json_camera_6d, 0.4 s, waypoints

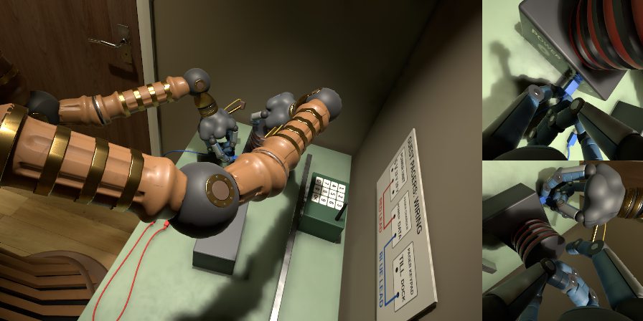R 70 -117 1005, -42 3 91, 6 -100 6, 0, tips 0 34 114, 22 0 179, 0 -7 139, -29 -4 182. L -37 -13 1109, 33 76 56, 91 -10 -40, 0, tips 0 -35 115, 10 0 177, 0 8 139, -10 0 177. Base. Camera 832, 13 -69 -72
{"right": {"position": [0.070, -0.117, 1.005], "rotation": [-0.904, -0.077, -0.420, 0.058, -0.997, 0.059], "gripper": 0.000, "thumb": [0.000, 0.034, 0.114], "index": [0.022, 0.000, 0.179], "middle": [0.000, -0.007, 0.139], "ring": [-0.029, -0.004, 0.182]}, "left": {"position": [-0.037, -0.013, 1.109], "rotation": [0.245, -0.644, 0.725, 0.911, -0.103, -0.399], "gripper": 0.000, "thumb": [0.000, -0.035, 0.115], "index": [0.010, 0.000, 0.177], "middle": [0.000, 0.008, 0.139], "ring": [-0.010, 0.000, 0.177]}, "base": [0.000, 0.000, 0.000]}

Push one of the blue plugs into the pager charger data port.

{"right": {"position": [0.069, -0.118, 1.005], "rotation": [-0.904, -0.079, -0.420, 0.061, -0.996, 0.058], "gripper": 0.000, "thumb": [0.000, 0.034, 0.121], "index": [0.022, 0.000, 0.179], "middle": [0.000, -0.013, 0.130], "ring": [-0.023, 0.002, 0.179]}, "left": {"position": [-0.035, -0.012, 1.109], "rotation": [0.247, -0.651, 0.718, 0.907, -0.105, -0.407], "gripper": 0.000, "thumb": [0.000, -0.033, 0.119], "index": [0.015, 0.000, 0.178], "middle": [0.000, 0.013, 0.130], "ring": [-0.015, 0.000, 0.178]}, "base": [0.000, 0.000, 0.000]}
